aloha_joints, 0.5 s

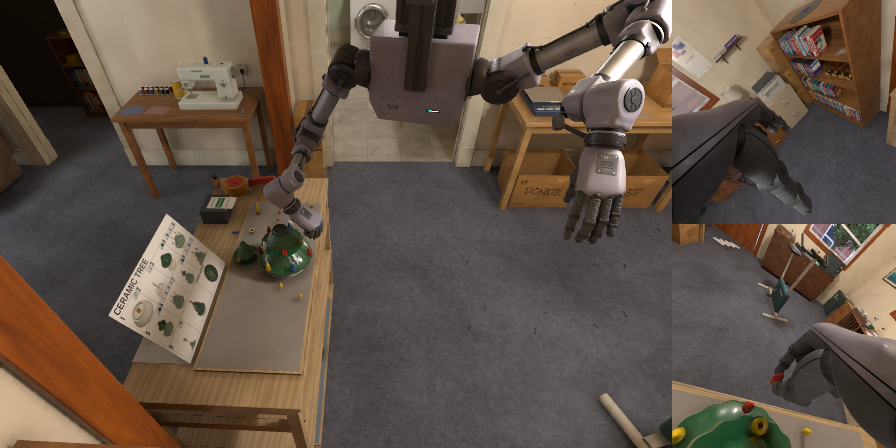R joints -17 30 118 65 -89 -76, 285 -281 1032, -1 0 -100, -2 100 0, 1, tips 15 34 124, 21 56 125, 5 45 63, -12 43 56, -28 40 50. L joints -5 128 127 86 -36 55, 488 386 1466, 0 0 -100, -100 0 0, 96, tips 15 12 123, 26 -105 124, 5 -106 125, -16 -106 122, -40 -102 103. Torso joints 802. Base. Camera 1178 137 1996, -69 -25 -68, -32 95 -4
[-0.087, 2.242, 2.223, 1.502, -0.623, 0.953, 1.00, 0.015, 0.012, 0.123, 0.026, -0.105, 0.124, 0.005, -0.106, 0.125, -0.016, -0.106, 0.122, -0.040, -0.102, 0.103, -0.293, 0.526, 2.052, 1.138, -1.551, -1.321, 0.01, 0.015, 0.034, 0.124, 0.021, 0.056, 0.125, 0.005, 0.045, 0.063, -0.012, 0.043, 0.056, -0.028, 0.040, 0.050, 0.802, 0.000, 0.000, 0.000]

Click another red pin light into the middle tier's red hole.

[-0.086, 2.241, 2.222, 1.504, -0.623, 0.950, 1.00, 0.015, 0.012, 0.123, 0.026, -0.105, 0.124, 0.005, -0.106, 0.125, -0.016, -0.106, 0.122, -0.040, -0.102, 0.103, -0.110, 0.668, 1.829, 1.279, -1.451, -1.255, 0.00, 0.017, 0.044, 0.122, 0.020, 0.047, 0.122, 0.005, 0.045, 0.063, -0.012, 0.042, 0.056, -0.028, 0.041, 0.050, 0.801, 0.000, 0.000, 0.000]
